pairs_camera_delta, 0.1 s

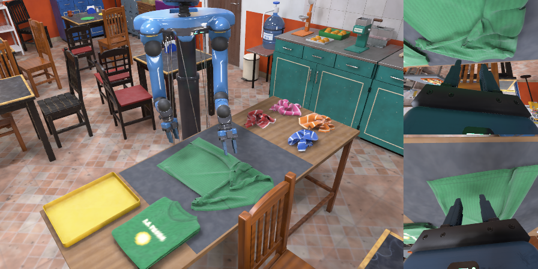R -170 26 1859, 22 89 41, 64 -45 63, 40. L 156 96 1649, 17 98 3, 96 -17 20, 44. Base. Camera 1981, -3 -83 -56

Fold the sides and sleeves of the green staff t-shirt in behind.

R: position x=-1 y=+0 z=+0 rotation rx=+0.0 ry=+0.0 rz=-0.1 | L: position x=-1 y=+0 z=+0 | base forward=+1 left=-34 turn_left=+3.7
